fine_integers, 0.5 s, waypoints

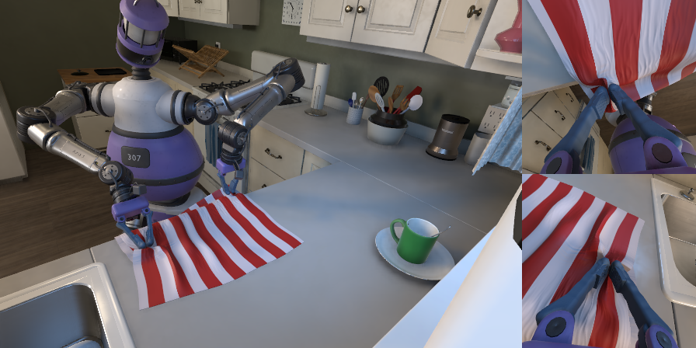R 580 251 933, 56 61 -56, 74 -68 0, 2. L 281 400 934, -7 -6 -100, 70 -71 0, 2. Camera 1100 587 1471, -87 -9 -49, -14 99 7
57965,25114,93288,-22688,-9970,-12122,178,28064,39966,93403,28722,11846,-1310,169

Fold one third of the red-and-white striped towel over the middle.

60163,23661,93023,-22752,-9938,-12074,1942,28131,39977,93364,28726,11849,-1330,0
